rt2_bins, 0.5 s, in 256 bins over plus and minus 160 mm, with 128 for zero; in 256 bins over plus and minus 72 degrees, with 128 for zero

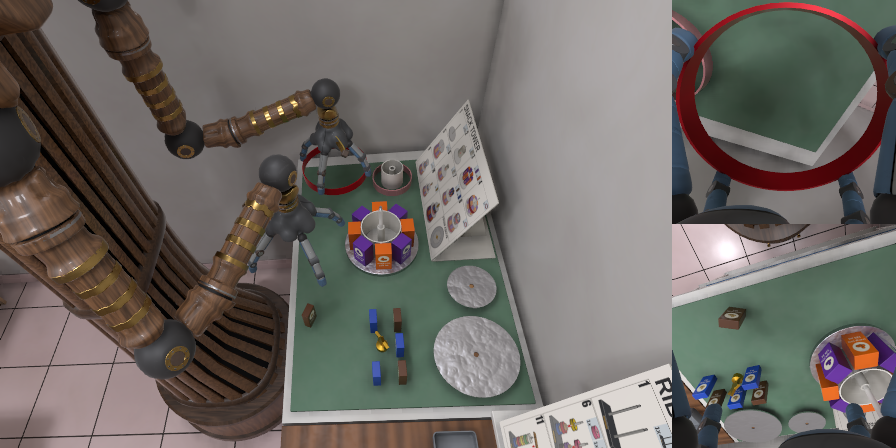R 409 -26 217, 0 0 -100, 86 51 0, 195, tips 0 -131 165, 131 0 165, 0 131 165, -131 0 165. L 496 348 135, 0 0 -100, -37 -93 0, 195, tips 0 117 175, 114 1 176, 0 -112 176, -115 0 175. Base. Camera 602 -698 1195, -8 60 -79, 100 0 -9

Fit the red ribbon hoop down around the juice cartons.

0 128 128 156 128 128 128 0 128 128 128 128 128 128 128 128 128 128 128 128 128 128 156 128 128 128 1 128 128 128 128 128 128 128 128 128 128 128 128 128 128 128
